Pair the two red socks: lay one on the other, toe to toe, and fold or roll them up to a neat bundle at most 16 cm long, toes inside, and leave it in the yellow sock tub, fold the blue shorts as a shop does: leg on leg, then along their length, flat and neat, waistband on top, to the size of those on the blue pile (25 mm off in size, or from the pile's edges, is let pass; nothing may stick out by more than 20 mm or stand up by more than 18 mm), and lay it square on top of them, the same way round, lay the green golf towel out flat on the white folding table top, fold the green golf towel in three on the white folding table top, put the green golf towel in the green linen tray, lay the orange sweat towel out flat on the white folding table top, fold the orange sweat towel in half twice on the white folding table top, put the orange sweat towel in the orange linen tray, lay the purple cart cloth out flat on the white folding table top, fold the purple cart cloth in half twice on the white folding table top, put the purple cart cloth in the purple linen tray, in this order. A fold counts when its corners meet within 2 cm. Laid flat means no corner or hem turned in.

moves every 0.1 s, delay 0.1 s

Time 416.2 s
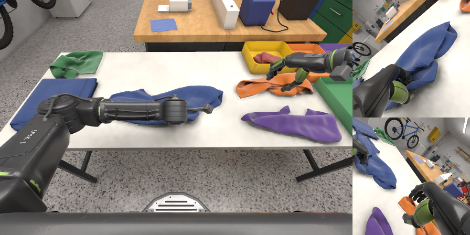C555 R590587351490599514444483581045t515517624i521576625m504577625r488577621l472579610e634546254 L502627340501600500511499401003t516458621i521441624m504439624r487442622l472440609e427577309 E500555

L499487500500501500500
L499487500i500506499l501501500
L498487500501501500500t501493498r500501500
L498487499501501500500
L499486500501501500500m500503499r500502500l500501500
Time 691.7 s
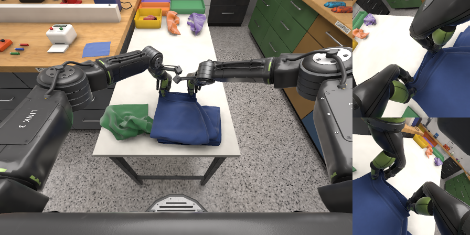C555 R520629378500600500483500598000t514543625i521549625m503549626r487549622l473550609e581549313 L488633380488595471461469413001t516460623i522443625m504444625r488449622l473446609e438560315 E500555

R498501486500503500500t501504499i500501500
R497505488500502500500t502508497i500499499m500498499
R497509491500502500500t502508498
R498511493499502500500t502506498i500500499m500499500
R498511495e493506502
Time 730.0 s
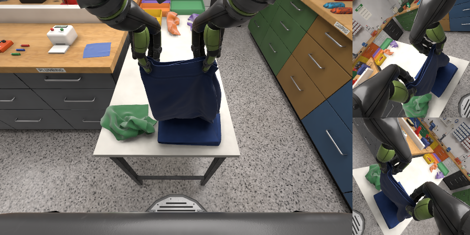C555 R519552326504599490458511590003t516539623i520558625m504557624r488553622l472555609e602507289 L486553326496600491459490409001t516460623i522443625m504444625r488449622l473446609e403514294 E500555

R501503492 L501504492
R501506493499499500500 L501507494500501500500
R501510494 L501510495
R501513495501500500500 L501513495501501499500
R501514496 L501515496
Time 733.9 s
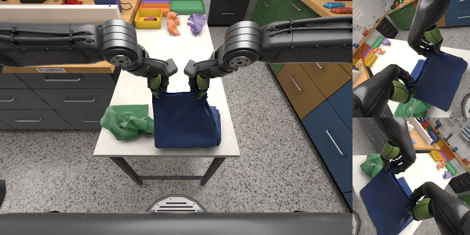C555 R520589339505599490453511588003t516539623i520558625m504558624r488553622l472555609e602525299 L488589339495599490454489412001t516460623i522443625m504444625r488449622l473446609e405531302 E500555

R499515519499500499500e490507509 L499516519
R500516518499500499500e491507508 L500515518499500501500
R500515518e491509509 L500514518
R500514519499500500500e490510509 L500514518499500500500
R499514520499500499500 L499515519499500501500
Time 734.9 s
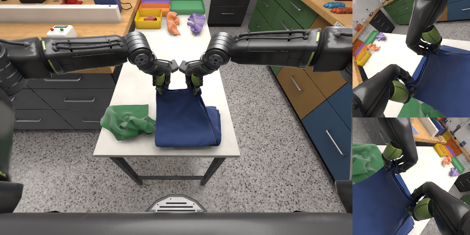C555 R520607360508598485453517587003t516539623i520558625m504558624r488553622l472555609e591535308 L488607360492598484454483413001t516460623i522443625m504444625r488449622l473446609e414542309 E500555

R499515517499500500500 L499516517499500501500e514509506
R499516517499500499500 L499516517499500501500e515509506
R500516517499500499500e483512508 L500516517499500501500e516511507
R500516518499500499500i500492498 L500516517499500501500
R500516519499500499500 L500516519499500501500
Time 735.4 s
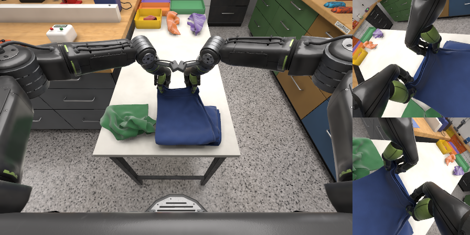C555 R519616370510598482453521586003t516539623i520558625m504557624r488553622l472555609e584542312 L488616370490598481454479414001t516460623i522443625m504444625r488449622l473446609e422547312 E500555

R500518519498500499500m500497499 L499518518498500501500
R500517518499500499500t500511496r500499500l500499500 L500517517
R500517515499500499500i500492497 L500517516499500501500
R500518512m500497499 L500519513
R500519509500500499500 L500520509
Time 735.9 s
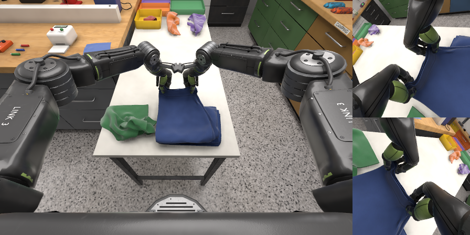C555 R520627381511597478454525585003t516539623i521557626m504557624r487553622l472554609e573552315 L488627380489597478455475414001t516460623i522443625m504444625r488449622l473446609e433556314 E500555

R500518505 L500518506
R500516502 L500515503
R500512500 L501512500
R500507499 L500508499
R500503499
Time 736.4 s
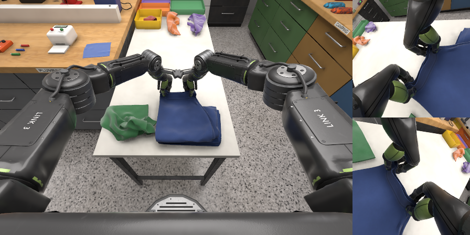C555 R520637384512597478454526585003t516539623i522557625m504557625r487553622l472554609e567560315 L488637384488597478455475415001t516460623i522443625m504444625r488449622l473446609e439563314 E500555

hold
hold
hold
R500498498
L500499499500499500500
R500499500500501500500t500507497i499495498m500498499r500501500l500502500 L500500500t500493498i499506498m500501499r500498500l500498500
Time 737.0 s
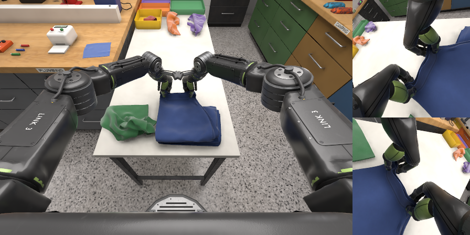C555 R519638384512597478454525585003t516539623i522557625m504557625r487553622l472554609e566561315 L488638384488597478455475414001t516460623i522443625m504444625r488449622l473446609e440564314 E500555

R499501502500503501500t499498499i499502499m500503500r500507500l500507500 L501501501500498500500t499503500i499499499m500496499r500492500l500493500
R498502503501504501500t499488501i500510500m500510501r500510500l500512500 L502501503501497500500t499513501i499490500m500489500r500484501l500485500
R497502504502503501500t499491501i500507500m500507500r500511499 L502502504502496499500t499510501i500494500m500494500r500490500l500493500
R497501506504503501500t499480501i500518500m500515500r500513499l500513501 L502502506503496499500t499521501i500483500m500485501r500489500l500485500
R497500507505503502500t499493500i500505500m500504500r500508500l500507500 L502501507504497498500t500507500i500495500m500495500r500495499l500494500
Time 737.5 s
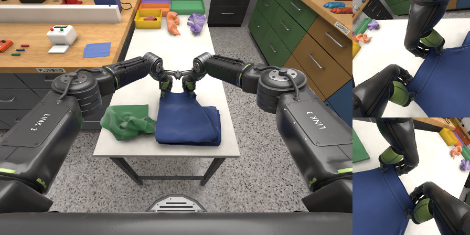C555 R518639387510597479458523588020t515530624i521565625m504565625r487563621l472565609e564562315 L489639387490597479459477412019t515470624i521436625m504436625r488436622l472435609e443565314 E500555

R498499507505502503500t500486500i500513500m500513500r500514500l500513500 L502499507506499497500t500514500i500486500m500486500r500490500l500487500
R498497507506501503500t500497500i500502500m500503500r500506500l500507499 L501497507506499497500t500502500i500498500m500497500r500494500l500495500
R499495507507500502500t500490500i500510500m500511500r500512500l500512500 L501495506506499498500t500510500i500490500m500489500r500488500l501490500
R500493506507500502500e502497501 L501493505507500498500r500490500l501493500
R500492502505500503500e505494501 L500492503506500498500l500493500e492495501
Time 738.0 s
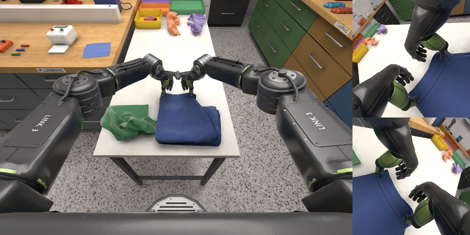C555 R517639392505599490459511591048t515515624i521579625m504578625r487579622l472581609e564563315 L490639392495599489461488409047t515484624i521422625m504422626r488423622l473420610e443566314 E500555

R500492499505500502500r500502500e509495500 L499492499505500498500e490494501
R502492497505500502500e510496499 L498491497504501498500e488495500
R502489497504499502500 L498489497504501498500
R503490497504499502500 L497490498504500498500
R503490497504499502500 L496489497504501498500
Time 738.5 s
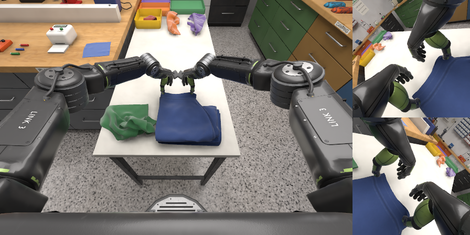C555 R518634393501600498458502591056t515511624i521582625m504582625r487583622l472585609e570558315 L490634393499600498459498409056t515488624i521418625m504417625r488417622l472416610e436561314 E500555

R505489497503499501500 L496488497503501498500
R504488497503499501500 L496488497503501498500
R504488498502499501500 L496489497
R504490498501499501500 L496490498502501499500
R503492498501499501500 L497492498
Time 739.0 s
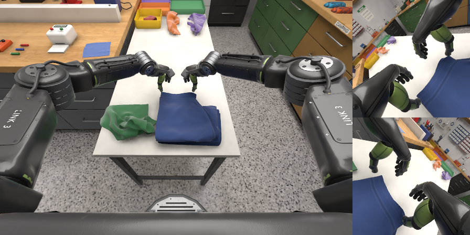C555 R520628393498600504457496590056t515511624i521582625m504582625r487583622l472585609e577554314 L487628393502600503458504409056t515488624i521418625m504417625r488417622l472416610e429558313 E500555

R503494498 L498495498500501500500
L499497498
hold
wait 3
R499499498
hold
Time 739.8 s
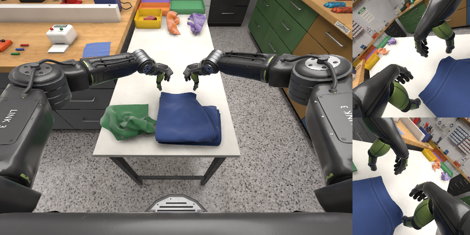C555 R521627393498600504456495590056t515511624i521582625m504582625r487583622l472585609e579553313 L487627392502600504457504410056t515488624i521418625m504417625r488417622l472416610e427557313 E500555

hold
hold
L495497497503502499500m500501500
L489495495505504498500t500498500r500501500l500501500
L483494493506505497500t500499500i500501500
L480493491508507495500t500499500r500502500l500502500
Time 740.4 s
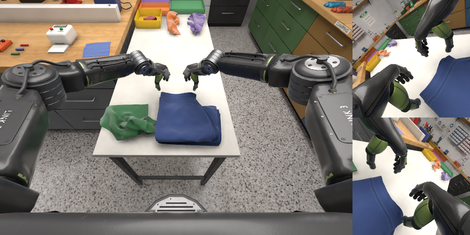C555 R520627393498600504456495590056t515511624i521582625m504582625r487583622l472585609e578553313 L484625392504600509454510412055t515488624i521418625m504418625r488418622l472416610e420557310 E500555

L478493489509509494500t500495500i500503500m500502500
L477494487509509494500t500499500i500501500m499500500r500502500e469500484
L478494486509509494500t500495500i500502500m500502500
L480495486509510494500t500501500
L483498486507510494500e478511482
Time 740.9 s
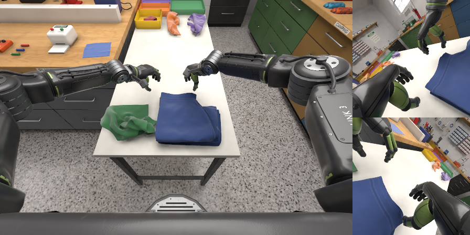C555 R521627393498600504456495590056t515511624i521582625m504582625r487583622l472585609e579553313 L473623387516596522443527422050t515485624i521420625m504419625r488420622l472418610e405558303 E500555

L485498487507509493500e480527479
L486499486507509493500e482541474
L485500485507510493500
L484499484507511493500
L484500483507511492500
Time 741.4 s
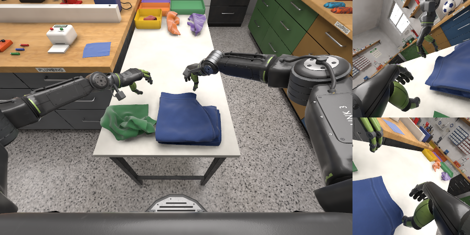C555 R521627393498600504456495590056t515511624i521582625m504582625r487583622l472585609e579553313 L465622381533589531435545438050t515486624i521421625m504420625r488420622l472418610e394572290 E500555

L485501483507511492500
R501499498 L486503483507511492500
L487503482506511491500
L488503481505511491500
L489503481505511492500
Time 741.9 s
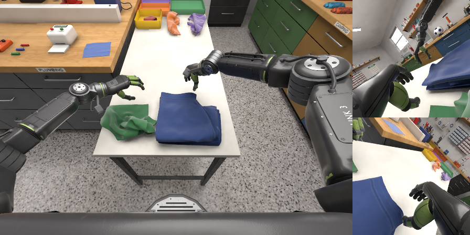C555 R521627393498600504456495590056t515511624i521582625m504582625r487583622l472585609e579553314 L456623371554577532434563460050t515486624i521421625m504420625r488420622l472418610e393590277 E500555

L489504480505511492500
L491505481504511492500e512515498
L493504483503509493500e515515500
L496504487501507495500e511510502
L498503491500505497500
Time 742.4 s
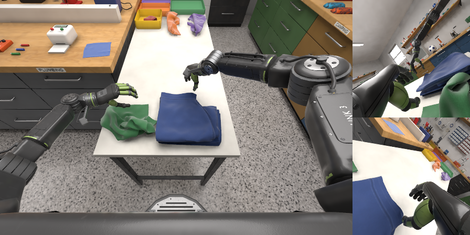C555 R521627393498600504456495590056t515511624i521582625m504582625r487583622l472585609e579553314 L451625362569567527437575477050t515486624i521421625m504420625r488420622l472418610e397596274 E500555

L500501495500503498500
L500498497
hold
L501499499
hold
L503497502500499502500
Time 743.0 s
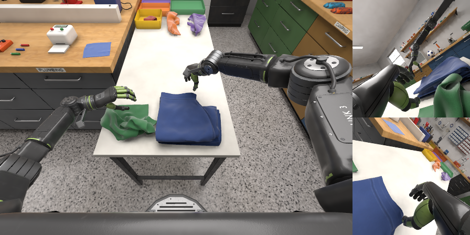C555 R521627393498600504456495590056t515511624i521582625m504582625r487583622l472585609e579553314 L450626360573564524439577480050t515486624i521421625m504420625r488420622l472418610e398597274 E500555

L506495507499496503500t500501500i500499500m500499500r500499500l500499500
L508494512498493505500
L510493516498490507500t500502500i500498500r500498500
L513493518497489508500m500499500r500499500
L515494519496488509500t500502500i500498500m500498500r500498500l500499500
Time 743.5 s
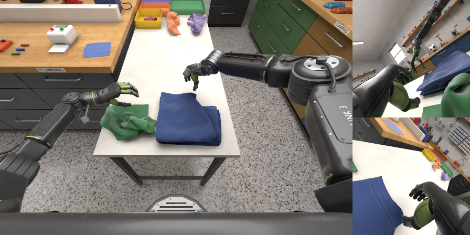C555 R521627393498600504456495590056t515511624i521582625m504582625r487583622l472585609e579553314 L453625366566570529436572472052t515486624i521420625m504420625r488419622l472417610e397596275 E500555

L515494520495488509500r500499500
L515493519495488509500t500502500i500498500r500498500l500498500
L516494517494488509500
L517495516494489509500t500502500i500498500m500498500r500498500l500498500e498475521
L517496515494489509500
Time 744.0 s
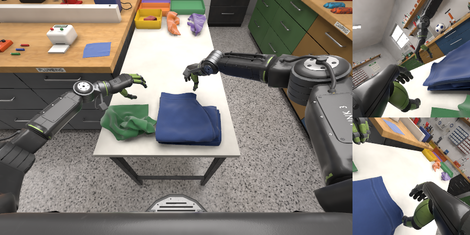C555 R521627393498600504456495590056t515511624i521582625m504582625r487583622l472585609e579553314 L461623378544584533434555449056t515489624i521417625m504418625r488417622l472415610e396586283 E500555

L517497513493489509500t500502500i500498500m500498500r500498500l500499500
L518497510492490508500r500499500
Rt500499500r500501500l500501500 L518497509492491508500i500498500m500498500r500498500l500499500
L519499508491491508500i500499500m500499500r500499500
R500500498499500500500t500498500i500502500m500502500r500502500l500502500 L522501507490490508500t501502500i500499500m500498500r500498500l501498500
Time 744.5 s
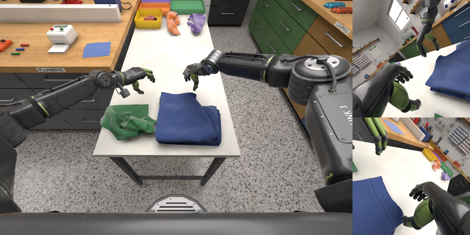C555 R521627393498600504456495590056t515511624i521582625m504582625r487583622l472585609e579553313 L469622384526593528437538432060t514491624i521415625m504415625r488415622l472413610e398572294 E500555

R499502497498500499500 L524502508490489508500i500499500r500499500e530490524
R499503497497500498500t500498500i500502500m500502500 L525504508490489508500t500502500i500498500m500498500r500498500e534493523
R499503497496500498500t500498500i500502500m500502500r500502500l501502500 L525507507489490508500l500499500
R498504497496500498500 L524510506489491508500t500502500i500498500m500498500
R498505496495500497500t500497500i500503500m500503500r500503500l500503499 L522511505489492507500r500499500l500499500
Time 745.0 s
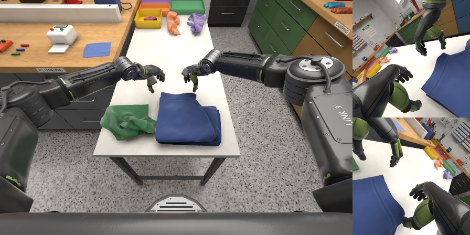C555 R520629392500600500456500590061t515509624i521584625m504585625r487585622l472587609e576554314 L480626388507599512447514416065t515493624i521413625m504413625r488413622l473411609e414567306 E500555

R499506496494499497500t500498500i500502500m500502500r500502500l500501500 L519512504488493507500t500502500i500498500r500498500l500498499
R499507496494499497500t500496500i500504500m500504500r500504500l500503499 L514513503488496507500t500502500i500498500m500498500l500497499
R499509496493500496500t500498500i500502500m500502500r500502500l500503499 L509515502488498506500r500498500
R498513496492500496500t500496500i500504500m500504500r500504500l500504499 L504517499489499506500t500503500i500498500m500497500r500497500l500498499
R499517496491500496500t500498500i500501500m500502500r500501500l500501499 L502519497490499505500r500498500
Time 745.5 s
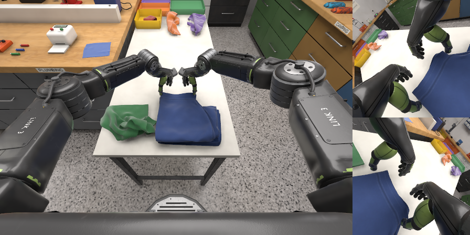C555 R519633390506599488456513589069t515505624i521589625m504589625r487589622l473591609e569558315 L488633390494599489456487411069t515495624i521411625m504411625r487410622l473408608e437567313 E500555

R500516496492500496500t500497500i500503500m500503500r500503500l500502499 L500516496492500504500t500503500i500498500m500498500r500498500l500498499
R500512497495500496500 L499511496495500503500l499497499
R500506497497500498500 L499505496498500502500t500501500
L499501496499500501500
hold
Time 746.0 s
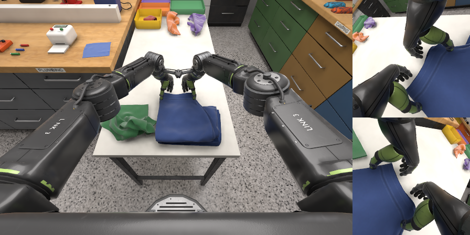C555 R519641389512596475457527586075t515502624i521592625m504592625r487592622l473590609e556565314 L489641389488596475458473413075t515498624i521409625m504408625r487408622l473408608e453569313 E500555

hold
hold
hold
hold
R501497497 L499498495
hold
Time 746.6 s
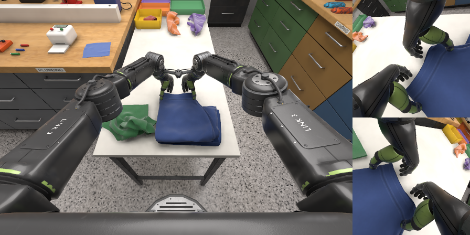C555 R519641389512596475457527586075t515502624i521592625m504592625r487593622l473590609e555565314 L489641389488596475458472414075t515498624i521409625m504408625r487408622l472408608e454569313 E500555

hold
hold
R500499496503501500500
R500500495505502501500i500499500m500499500r500499500l499503499 L499498497t500498500r500501500
R501501495506503503500 Lt500499500i500501500m500501500
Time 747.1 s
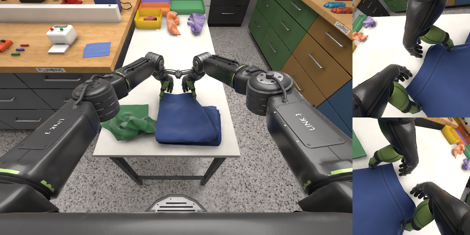C555 R520641389512597478458525587075t515502624i521592625m504592625r487593622l473590609e558564315 L489641388488596475458472414075t515498624i521409625m504408625r487408622l472408608e453569313 E500555

R501502494507504503500t500502500r500498500l499502499 L498498496t500499500i499500500m500501500r500503500l500501500
R500502495506503503500i500499500m500499500e512494500 L498498495t500494500i500503500m500502500
R499501496505503503500t500501500r500496500l500498501e507496500 L498498494t500495500i500504500m500505500r500504500l500503501
R499501497504502502500t500505500i500497500m500498500r500494500l499497500 L497499494i500505500
R499501498502501501500t500505500i500495500m500495500r500496500 L498499493t500496500i500502500m500502500r500505500l499502500
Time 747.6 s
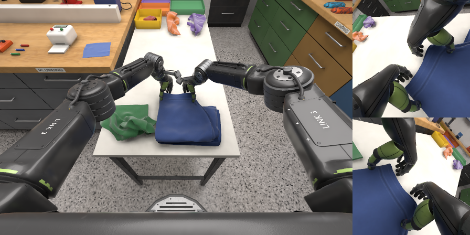C555 R519643388505599489462512592071t515504624i521590625m504590625r487588622l473588609e568561314 L488642387487596475458472414065t515493624i521413625m504413625r488412622l473413610e449570313 E500555

R499500501499501500500t500512500i500488500m500488500r500495500l500497500 L499499492t500495500i500504500m500504500l500501499
R499498503498500499500t500502500i500498500m500499500l500498500 L500498492499499500500t500495500i500505500m500505500r500505500l500501499
R499498501496500498500t500507500i500497500m500499500r500495500l500496500 L500498493t500495500r500505500l499498499
R499498499495499497500t500508500i500492500m500492500r500491500l500490500 L500497494t500496500i500505500m500505500r500505500l499503498
R500497496494498497500t500511500i500488500m500488500r500488500l500489500 L499496495t500496500i500505500m500505500r500505500l499503498
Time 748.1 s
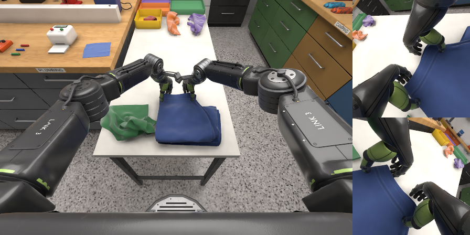C555 R519643389507599484463517591057t515512624i521583625m504585625r487582622l473583609e565562315 L488641385488596474459471413054t515487624i521417625m504418625r488419622l473418611e445570313 E500555

R500496494493498497500t500511500i500488500m500488500r500488500l500488500 L500495495t500496500i500505500m500505500r500505500
R501496492495498498500t500506500i500493500m500492500r500495500l500496500 L500496495t500496500i500505500m500505500r500505500
R500496492497498499500t500504499i500497499m500499499r500496500l500497500 L500497494t500491500i500510500m500505500r500505500l500505500
R501495493499498499500t501509498i500494499m500497499r500496500l500496500 L500498493t500497500i500505500m500505500r500505500
R501495493t501509498m500497499r500495500l500495500 L500498494501500500500t500496500i500505500m500505500r500506500l500505500
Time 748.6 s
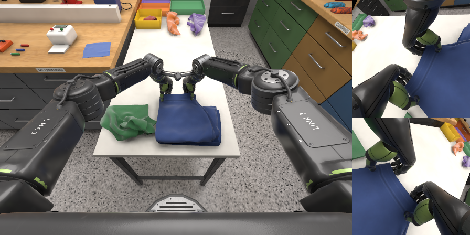C555 R519642386511596476460527587030t515526624i521569625m504571625r487569622l472571609e561563315 L488640382488596474459471413036t515478624i521427626m504426625r488427622l473424609e441569313 E500555

R501496495t500501501i500497501m500496501r500496500 L500498495t500497500i500506500m500505500r500506500l500505500
R500497496500499500500t499499502i500498501m500497501 L500498496m500505500l500505500
Rm500497501 L500499497t500496500m500504500
Rt500502500i500498500m500499500r500496500l500496500 Lt499500500m500501500r500504500l500505500
Rt501509497i500494498m500497499r500495500l500494500 Lt500495499i500504499m500501499r500506500l500506500
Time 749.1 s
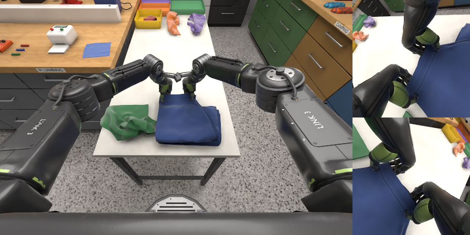C555 R520641385512596476459527587022t515528625i521565626m504566625r487565622l472567609e563562315 L488640382488596475459472413028t515475624i521432626m504432625r488433622l473430609e439569313 E500555

Rt500501500i500499500m500498500r500501500l500501500 Lt500498500i500501500m500501500r500500499l500501500
Ri500501500l500503500 Lt500496499i500503499r500503500l500504500
Rr500503500 Lt501493499i500505499m500503500r500502500
Lt500500501i501500500m500501500r500498500l500497500
L500499499t500502501i500498500
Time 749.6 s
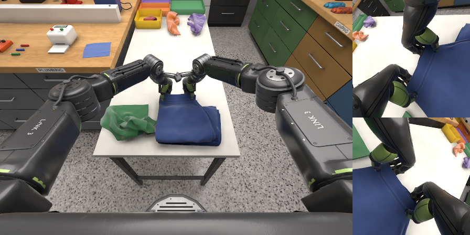C555 R520641385512596476459527587020t515530625i521564625m504564625r487565622l472567609e563562315 L488640381488596475459472413019t516469623i521436625m504434625r488437622l472436609e439569313 E500555

hold
Lm500499500
hold
hold
R500498498501500501500i500499500m500499500r500499500l500499500 L500499498502500499500t500497499m500501500r500505500l500505500
R500498497503500501500t500502500r500497500l500497500 L500499497504500498500t500492498i500502499m500502499e492498500
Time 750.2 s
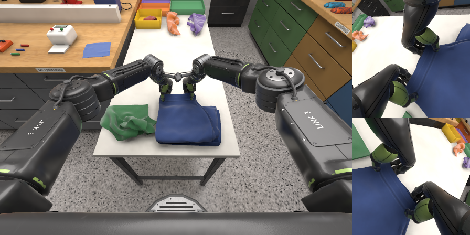C555 R519641385512596476459527587020t515530625i521565625m504564625r487565622l472567609e563562315 L488640382488596475459472413024t515473624i521433625m504434625r488433621l472431609e439569313 E500555

R501498497504501502500t500507498i500498499r500494500l500494500 L498499497505500498500t500497500i500504500m500503500r500502500l500503500
R500499496505500503500t500503500i500497500m500497500r500498500l500498500 L498498497506500497500t500498500m500504500r500502500l500502500
R501499496506500503500t500505499i500498500m500498500r500496500l500496500 L499499497506500497500t500500501r500501500
R500498496505500503500t500499501i500498501m500497500r500501500l500501500e509495499 L500499497505500497500i500504500m500503500r500502500l500502500
R500498497503500502500t500504499i500499499r500496500l500496500 L500499497503500498500t500498500i500501500m499500500r500503500l500503500
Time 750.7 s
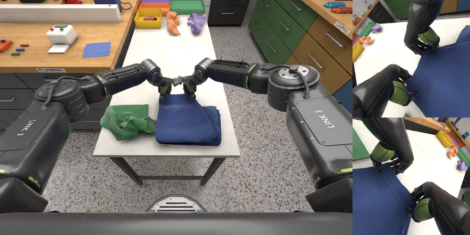C555 R520641384507599485458517589012t515535624i521562625m504561625r487560622l472562609e570560314 L488640381493599485458483411016t515468624i521436625m504438625r488438621l472436609e432569312 E500555

R500499497502500501500t501508498i500496499m500497499 L499499497502500498500t501493498i500504499m500502499r500504500l500504500
R501499497t501509498i500496499m500497499r500495500l500496500 Lt500498500i500501500m500501500r500504500l500504500
Rt501504499i500497500 L500499498501500500500t500494498i500504499
Rt499500500i500499500m500499500l500498500 Lt500492497i500506498m500502499
Rt500499500r500498500 Lt501490497i500507498m500503499r500501500
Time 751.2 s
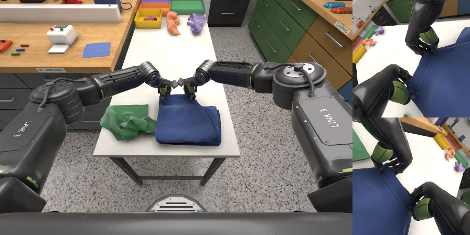C555 R520641384506599487458514590003t516540623i521559625m504558625r487556622l472558609e572558314 L488640381495599488457487411008t515463623i521439625m504439625r488443622l472441609e429569311 E500555

Rt500499500 Lt501494498i500504499
Rt500498500
R500499499t500498501i500501500 Lt500498500r500501500l500501500
Lt500500501i500503499
R500499499 Lt500501501i500502500
Rt500499500 Lt500502501m500500501r500501500l500501500
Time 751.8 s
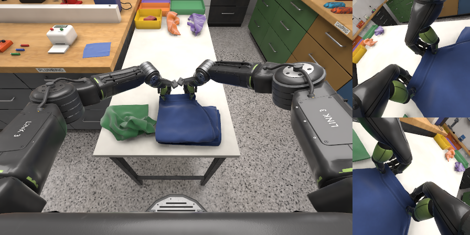C555 R519641384506599487458514589007t515537624i521560625m504558625r487555622l472557609e572558314 L488640381495599488457487410002t516459622i521441625m504441624r488444622l472442609e429569311 E500555

Rl500499500 Lt500502501i500501500r500502500
R500499498 Lt500503501l500502500
Rt500504499i499498500 Lt500498499i500504499m500502499
Rt501509498i499495499m500498500 Lt500493498i499506499m500503499r500501500
Rt501513496i499493498m500497499
Lt501493498
Rt501510496i500494498m500497499r500499499l500499500 Lt501491497i500507498m500503499r500501500l501501500
